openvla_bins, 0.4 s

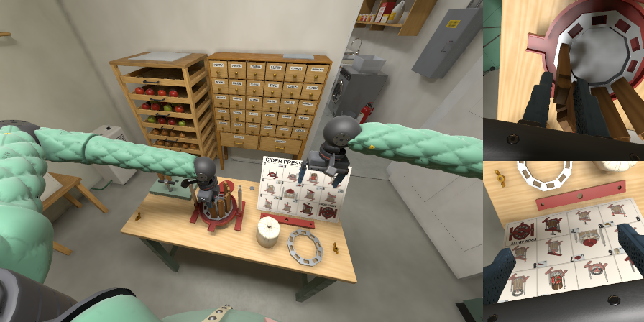R 274 75 582, 0 74 67, -99 -11 13, 110. L -133 183 708, 0 75 67, 18 -66 73, 24. Camera 800, 0 -74 -67

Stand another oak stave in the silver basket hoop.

128 128 128 128 128 128 255 128 118 119 128 127 127 74
